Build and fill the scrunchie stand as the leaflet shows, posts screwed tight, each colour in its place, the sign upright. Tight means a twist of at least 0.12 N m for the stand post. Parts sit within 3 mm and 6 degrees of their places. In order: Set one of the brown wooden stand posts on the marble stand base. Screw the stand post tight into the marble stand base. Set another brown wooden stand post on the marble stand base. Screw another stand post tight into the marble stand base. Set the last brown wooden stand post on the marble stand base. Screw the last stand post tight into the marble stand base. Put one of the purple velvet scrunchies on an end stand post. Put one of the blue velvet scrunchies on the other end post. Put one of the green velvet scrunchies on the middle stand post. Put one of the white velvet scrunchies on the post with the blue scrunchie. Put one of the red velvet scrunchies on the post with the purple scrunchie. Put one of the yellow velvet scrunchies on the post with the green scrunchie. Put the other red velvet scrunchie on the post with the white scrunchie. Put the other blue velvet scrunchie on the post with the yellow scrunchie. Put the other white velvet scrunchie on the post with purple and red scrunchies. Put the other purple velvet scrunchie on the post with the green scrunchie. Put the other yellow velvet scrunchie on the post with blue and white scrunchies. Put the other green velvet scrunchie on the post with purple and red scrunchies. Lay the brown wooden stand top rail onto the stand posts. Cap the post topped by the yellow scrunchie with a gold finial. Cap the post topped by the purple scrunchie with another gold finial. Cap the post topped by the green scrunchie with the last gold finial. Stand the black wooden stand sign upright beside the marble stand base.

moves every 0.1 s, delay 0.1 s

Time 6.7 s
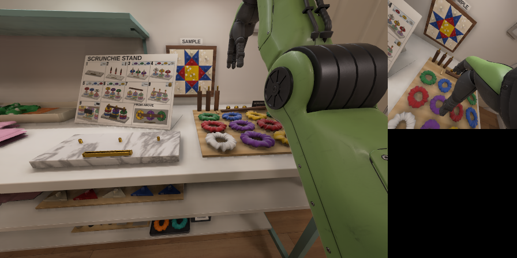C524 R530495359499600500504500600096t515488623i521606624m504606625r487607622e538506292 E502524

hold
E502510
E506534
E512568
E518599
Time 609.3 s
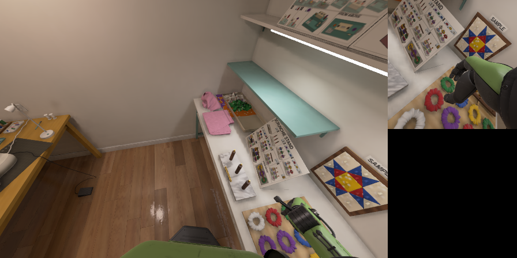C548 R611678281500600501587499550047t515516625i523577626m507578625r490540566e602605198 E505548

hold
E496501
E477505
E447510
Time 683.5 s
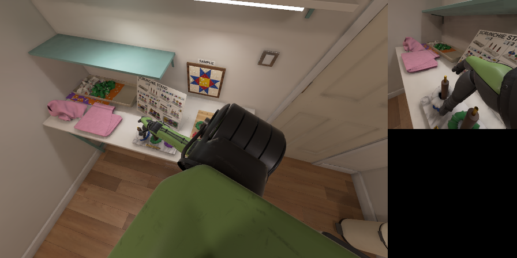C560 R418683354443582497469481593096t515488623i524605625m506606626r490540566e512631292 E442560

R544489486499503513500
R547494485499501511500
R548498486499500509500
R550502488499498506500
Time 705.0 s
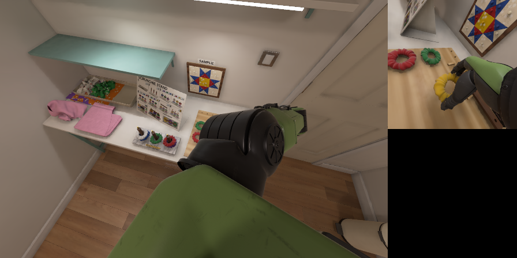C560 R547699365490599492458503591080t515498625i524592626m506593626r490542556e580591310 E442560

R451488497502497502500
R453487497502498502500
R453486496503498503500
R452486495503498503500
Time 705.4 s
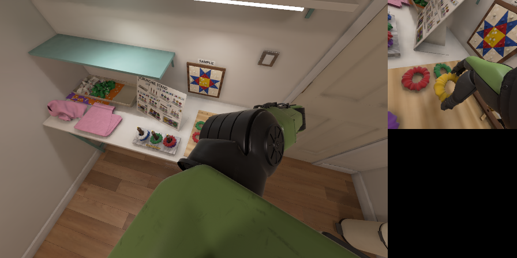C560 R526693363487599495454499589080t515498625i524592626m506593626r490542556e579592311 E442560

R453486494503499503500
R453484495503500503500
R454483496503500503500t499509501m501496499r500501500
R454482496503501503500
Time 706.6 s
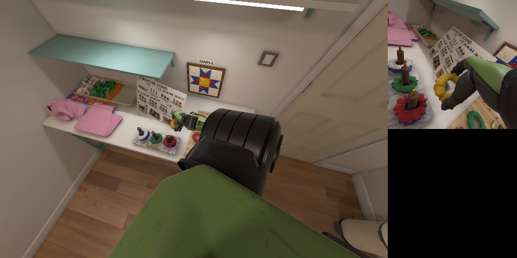C560 R467672359473596506464484592080t514498625i524592626m507593625r490543556e553619301 E442560

R452492492495503504500
R452496491494502503500
R456501491494501501500
R461504491493500500500
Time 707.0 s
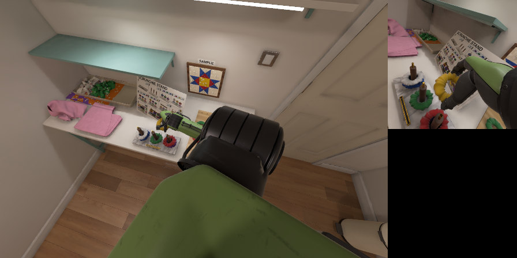C560 R447670355469595500469490594080t515498625i523592625m507593625r490543556e533628296 E442560

R467506491494500499500
R474507492495499499500
R482506494497498499500
R488505496498499499500
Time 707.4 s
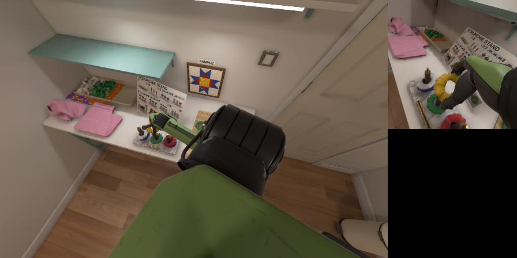C560 R434672351470595492468498595080t515498625i523592625m507593625r490543556e520630294 E442560

R494503497498499499500
hold
R500500500500500500500
Rt499509501
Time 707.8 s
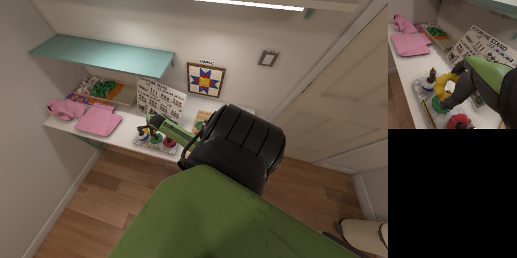C560 R431673350471595490467500594080t515498625i523592625m507593625r490543556e518631294 E442560

hold
hold
R500503500
R500508501
R500513501500499499500
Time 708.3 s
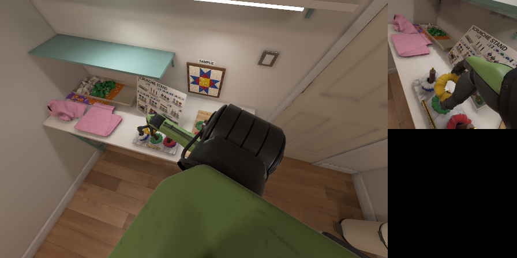C560 R431674351471595490467500594080t514498625i523592625m507593625r490543556e518631294 E442560

R500517500
R500521500500499500500
R499523500500499500500
R499522500500498500500t501509502
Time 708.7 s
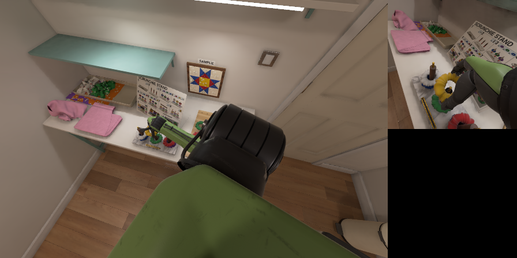C560 R431682351472595490465500594080t514498625i523592625m507593625r490543556e516631293 E442560

R499521500
R500521500500499501500t501511501i500493501m499494500
R500521500
R500520500500499500500
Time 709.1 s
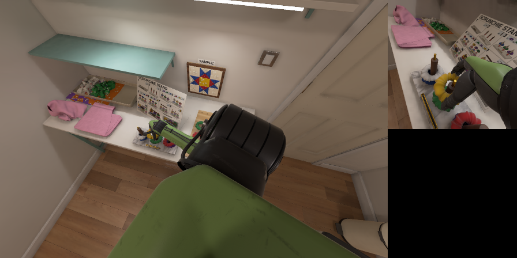C560 R431692351472595489464500593080t515498625i524592625m507593625r490543556e514631293 E442560

R500519500
R500515500500499500500
R500510500
R500505500
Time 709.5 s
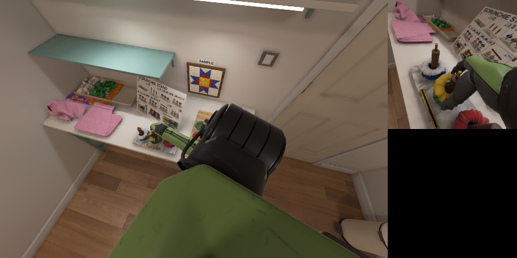C560 R431699351472595489462500593079t515498625i524592626m506592625r490543556e512630293 E442560

hold
hold
hold
Rt500505501i500497500m500497500
Rt499500500i500499500m500499500
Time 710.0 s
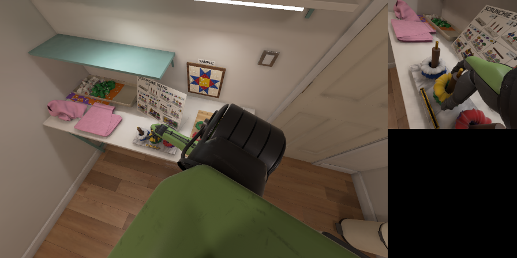C560 R431700351472595489462500593080t515497625i524592626m506592625r490543556e511630293 E442560

Rt500498500i500502500m500502500
Rt500498500i500503500m500503500
Rt500497500i500504500m500505500
Rt500494499i500510500m500511500r500499502
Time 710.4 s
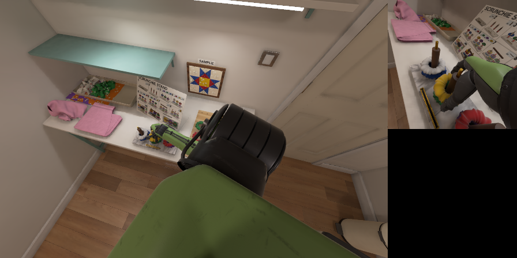C560 R431700351472595489462500593086t515494625i524595626m506595625r490543556e511630293 E442560

Ri500511499m500511500r500498506
Rt501496499r500497507
Rr500498506
Rr500499504
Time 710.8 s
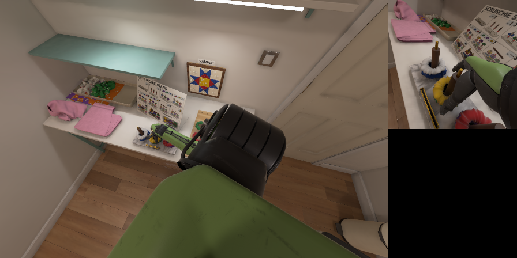C560 R431700351472595489462500593096t515489623i524606624m507606625r490540563e511630293 E442560

Rt500499500r500500503
hold
hold
hold
R500495500
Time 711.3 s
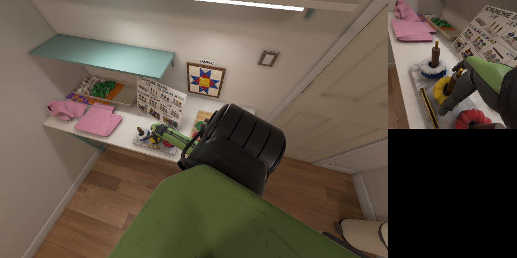C560 R431700351472595489462500593096t515488623i524606624m507606625r490540566e511630293 E442560

R500490500
R500484500500501501500
R499481501500502501500
R497479501500502501500
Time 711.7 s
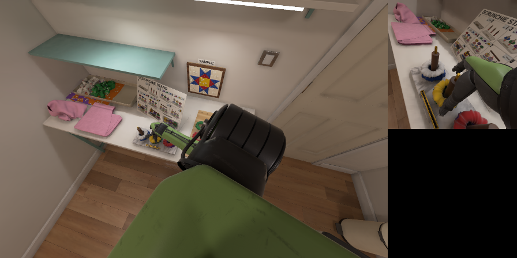C560 R431694351471595489464500593096t515488623i524606624m507606625r490540566e514631293 E442560

R493479501499502502500
R488482502499503503500
R484484504498503503500
R477486506498503503500
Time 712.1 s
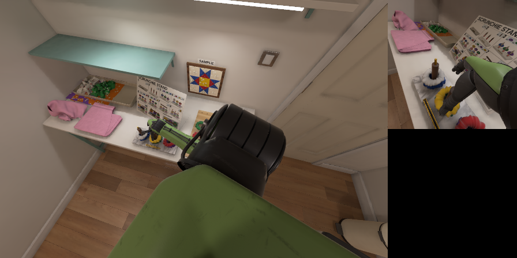C560 R426686352467594489467500595096t515488623i524606624m506606625r490540566e512630294 E442560

R471486508498502503500
R468488510499500502500
R468489510500498501500
R471491508501497500500
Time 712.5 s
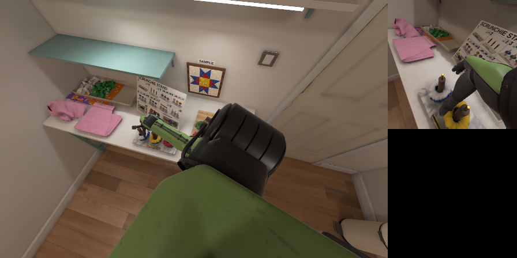C560 R413681356464593487468501595096t515488623i524606624m507606625r490540566e500627297 E442560

R477492506501496499500
R484494504501497499500
R489496503
R494498501500499500500
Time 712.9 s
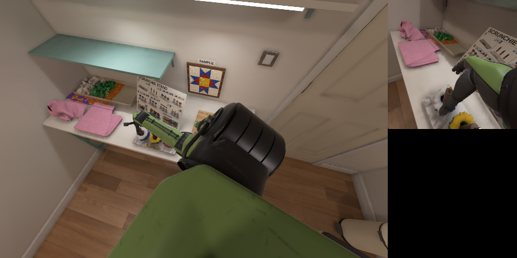C560 R406678358466593487464500593096t515488623i524606624m506606625r490540566e492624300 E442560

hold
hold
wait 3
R501501501
hold
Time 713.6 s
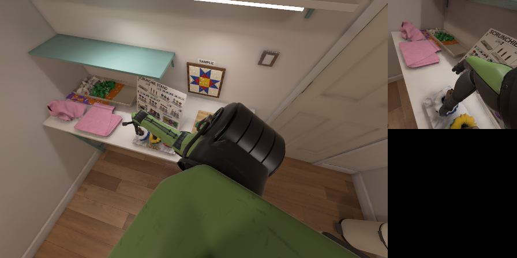C560 R405678358466593487464500593096t515488623i524606624m506606625r490540566e492624300 E442560

R501500500500500500500
hold
hold
hold
R500505500e500505500
